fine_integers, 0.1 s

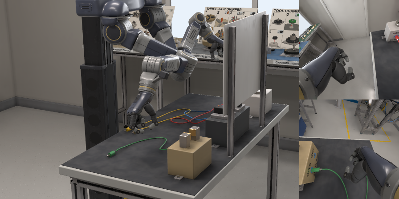R 338 -582 939, 34 -9 -94, -61 -78 -15, 10, tips 18 29 106, 18 65 108, 6 44 74, -10 40 66, -22 39 60. L 401 305 1002, 8 -24 -97, -95 -31 0, 10, tips 17 -29 107, 18 -65 108, 6 -43 74, -10 -40 66, -21 -39 59. Base. Camera 906 -2071 1519, -34 90 -28, 94 34 -3
33755,-58211,93886,-28765,10388,-5500,1034,1769,2889,10632,1756,6489,10781,633,4359,7415,-1009,4002,6611,-2150,3890,5969,40062,30471,100245,24087,-17400,3135,1013,1748,-2905,10655,1778,-6500,10784,645,-4336,7382,-960,-4007,6585,-2121,-3926,5915,0,0,0

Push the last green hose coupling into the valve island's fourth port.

31987,-58201,93709,-28330,12775,-5244,1031,1766,2882,10633,1754,6442,10775,630,4370,7437,-1013,3993,6611,-2086,3901,5907,40035,30477,100251,24088,-17403,3134,1029,1759,-2909,10654,1773,-6498,10786,645,-4359,7368,-970,-4006,6513,-2132,-3951,5864,-11,8,-3
